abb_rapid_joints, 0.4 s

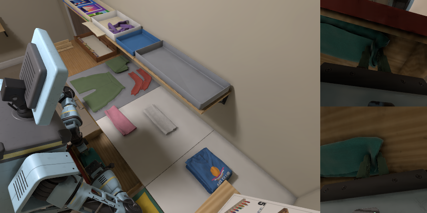R joints 69 48 -103 136 27 -76 -83, 221 -149 687, 7 14 -99, 1 -99 -14, 18. L joints 76 29 -110 130 31 -81 -70, 219 64 687, 7 -14 -99, 0 99 -14, 18. Torso joints 409. Base. Camera 201 -669 1831, 44 49 -75, 77 -64 3
T_ROB_R: MoveAbsJ [68.5,47.9,-103.1,136.0,27.1,-75.8,-83.1], vmax, fine, tool0;
T_ROB_R: g_MoveTo 18.5;
T_ROB_L: MoveAbsJ [75.8,28.6,-109.6,129.8,31.0,-80.8,-69.9], vmax, fine, tool0;
T_ROB_L: g_MoveTo 18.2;
Set_torso [408.6];
Set_base [0.0,0.0,0.0];

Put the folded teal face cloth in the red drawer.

T_ROB_R: MoveAbsJ [68.8,49.4,-103.2,136.3,28.0,-74.9,-83.9], vmax, fine, tool0;
T_ROB_R: g_MoveTo 46.2;
T_ROB_L: MoveAbsJ [76.4,30.7,-109.6,130.9,32.0,-79.9,-70.7], vmax, fine, tool0;
T_ROB_L: g_MoveTo 41.0;
Set_base [0.1,-0.1,0.0];
